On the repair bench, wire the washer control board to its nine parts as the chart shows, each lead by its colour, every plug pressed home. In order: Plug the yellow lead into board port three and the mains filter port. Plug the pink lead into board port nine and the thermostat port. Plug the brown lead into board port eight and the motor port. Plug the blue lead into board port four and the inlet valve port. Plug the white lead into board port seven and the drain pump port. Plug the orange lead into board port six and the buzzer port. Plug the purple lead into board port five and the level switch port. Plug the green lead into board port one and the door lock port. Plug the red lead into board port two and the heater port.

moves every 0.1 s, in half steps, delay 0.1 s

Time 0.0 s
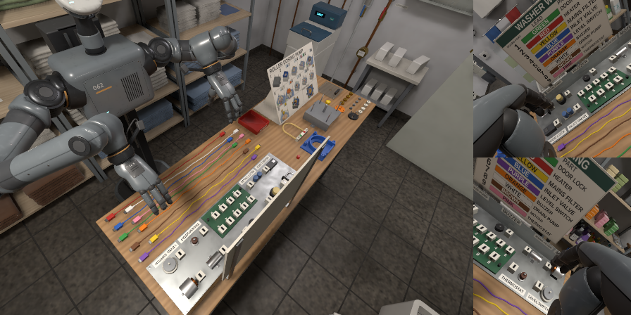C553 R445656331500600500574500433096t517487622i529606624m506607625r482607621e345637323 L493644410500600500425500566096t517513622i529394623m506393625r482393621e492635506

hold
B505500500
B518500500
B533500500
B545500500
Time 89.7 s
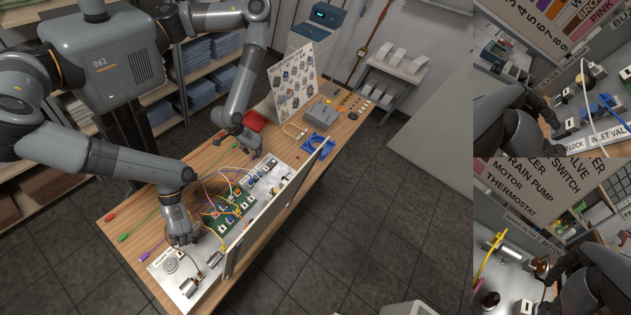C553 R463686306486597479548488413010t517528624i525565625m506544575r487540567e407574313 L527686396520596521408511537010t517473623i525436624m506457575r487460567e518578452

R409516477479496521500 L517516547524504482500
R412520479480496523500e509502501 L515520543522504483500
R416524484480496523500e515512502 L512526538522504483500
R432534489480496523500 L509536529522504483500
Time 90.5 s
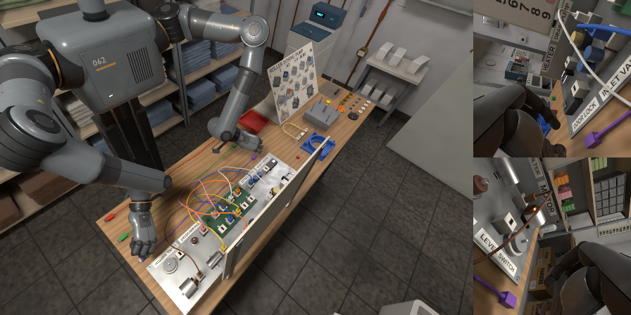C553 R433697298462579452558481421010t517528624i525565625m506544575r487540567e411581314 L532697410542578546414518548010t517473623i525436624m506457575r487460567e518588440

R497504503498500501500
hold
hold
R503520503492500509500 L499522498508500491500
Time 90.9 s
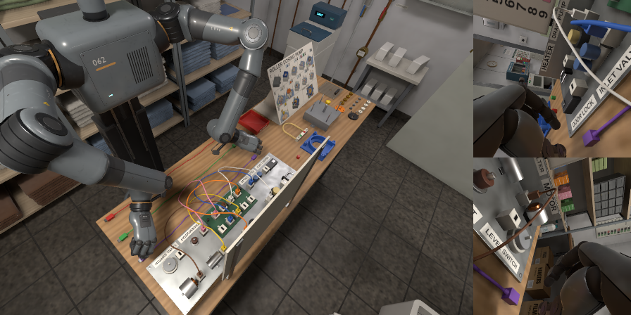C553 R432698299461578451559480421010t517528624i525565625m506544575r487540567e413584314 L531698410543577547414519548010t517473623i525436624m506457575r487460567e517589438

R506542505484502515500 L501544496516500485500
R506552506482502516500 L500552494518498484500
R508548506482502516500 L498550494518498484500
R504538507484502515500 L496540499516500485500
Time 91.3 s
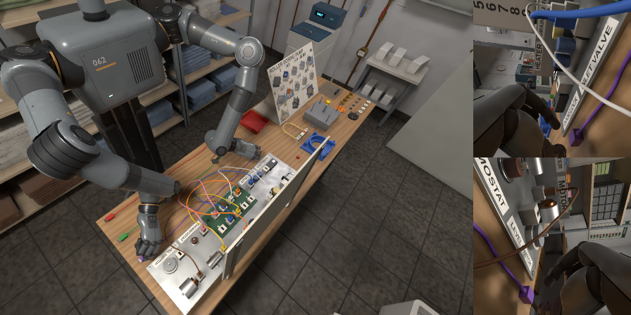C553 R433707299452567443560477423010t517528624i525565625m506544575r487540567e419595318 L532706410550567555416522549010t517473623i525435624m506457575r487460567e514599431

R500528506487500512500 L496528501513500488500
R499518504 L498516501
R501510502498500501500 L498508499501500498500
R500506500 L500504500
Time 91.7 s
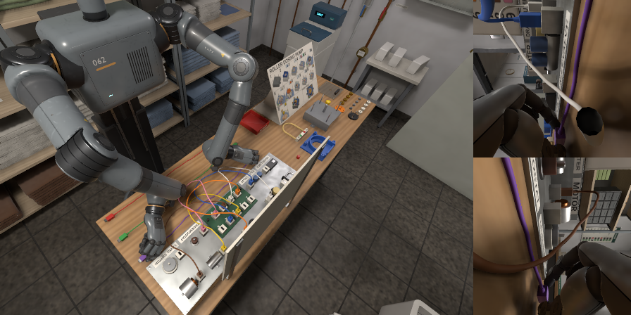C553 R433712300447559439561476425010t517528624i525565625m506544575r487540567e423606324 L531711410554558561417524551010t516472623i525435624m506457575r487460567e510610425

hold
hold
Rt501505500i500495500 Lt501496500i500503500
hold
Rt500505500i499494500 Lt501496500i500503500
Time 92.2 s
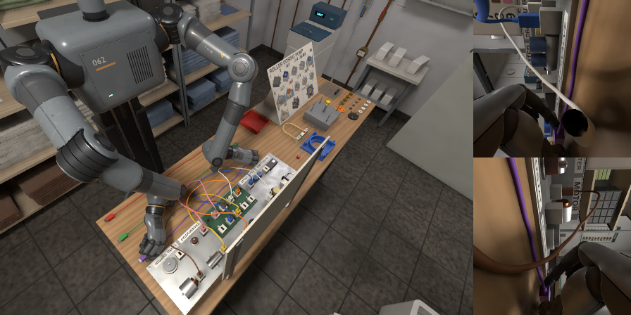C553 R433712300448559439561476425007t517530624i525563625m506544575r487540567e423606324 L531712410554558561417524551007t516471623i525437625m506457575r487460567e510610425

Rt500505500i499494500 Lt501496500i500504500
Rt501503499i500496499r500500499 Lt501496500
Rt501508498i499492497m500500498r500500498 Lt501500500i500499500
Rt502512496i499488495m500500497r500500497 Lt502496499i500504499m500500499r500500499
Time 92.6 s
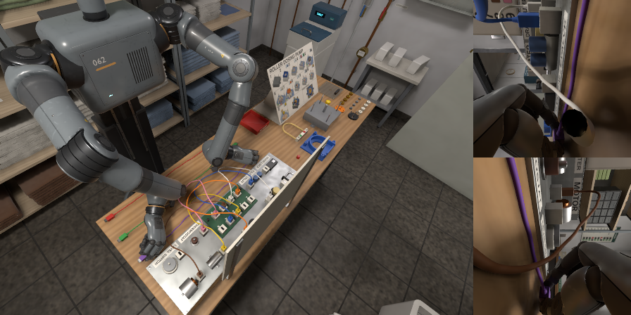C553 R433712300448559439561476425003t516532624i525560625m506544574r487540566e423606324 L531712410554558560417524551003t516468624i525439625m506457575r487460567e510610425

Rt502513496i499488495m500500497r500500497 Lt502491497i500509496m500500497r500500497
Rt503515496i499487495m500500497r500500497 Lt502490497i499511496
Rt503514496m500500497r500500497 Lt501492498i499508498m500500497r500500497
Rm500500497r500500497 Lt501496499i500504499m500500497r500500497
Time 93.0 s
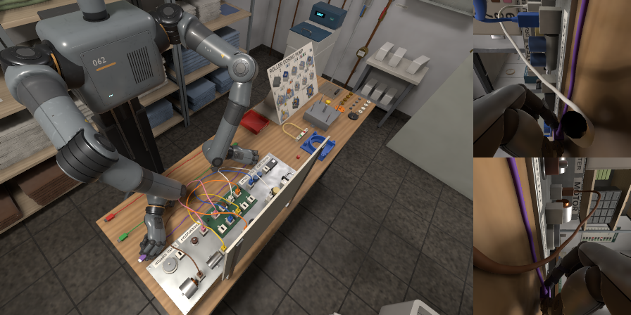C553 R433712300448559439561476425001t516533623i525559625m506544571r487540563e423606324 L531712410554558560417524551002t516467623i525440624m506457572r487460564e510610425

Rm500500497r500500497 Lm500500497r500500497
Lm500500497r500500497
R502492499501500498500t504519493i498481492m500500497r500501498 L499492496499500502500t502492498i500507498m500500497
R504480499506500494500t504521492i498479491m500500497r500501498 L495478489495500506500i499508498m500500497r500499498
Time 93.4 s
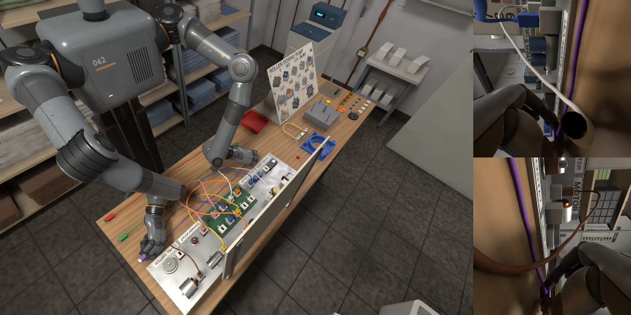C553 R433712300448559439561476425001t515534623i525559625m506544567r487540559e423606324 L531712410554559560417524551002t516467623i525440624m506456568r487460560e510610425

R506462500514500490500m500500497 L492454480488500510500i499508497m500500497r500499498
R508444500519502482500m500501498r500501498 L488428466480498517500t502492498i499509497r500499498
R510428499522502477500t506519493 L485410457475498520500t502490498i499509497m500499498r500499498e527410540
R512420498526502475500t507519493r500501499 L482404453473498521500t502488497i499511496r500499499
